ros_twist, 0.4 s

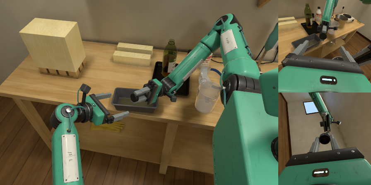R 438 -315 255, 62 73 30, -23 -20 95, 36. L 497 -232 293, -59 -70 -41, -76 64 0, 110. Camera 313 222 893, 14 -66 -74, -98 -20 -1

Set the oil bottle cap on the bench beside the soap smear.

right_twist: {linear: {x: 0.023, y: -0.023, z: 0.000}, angular: {x: -0.46, y: 0.22, z: -0.12}}
right_gripper: {position: 0.032}
left_twist: {linear: {x: 0.000, y: 0.000, z: 0.000}, angular: {x: 0.00, y: 0.00, z: 0.00}}
left_gripper: {position: 0.110}
